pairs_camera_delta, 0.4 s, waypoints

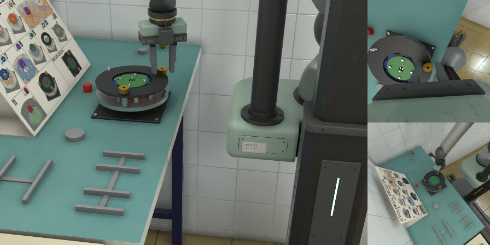R -52 -138 1313, -1 87 49, 97 -12 23, 34. Camera 614, 1 -87 -49

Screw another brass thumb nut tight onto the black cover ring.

position x=+0 y=+0 z=+0 rotation rx=+0.1 ry=-44.5 rz=-25.2
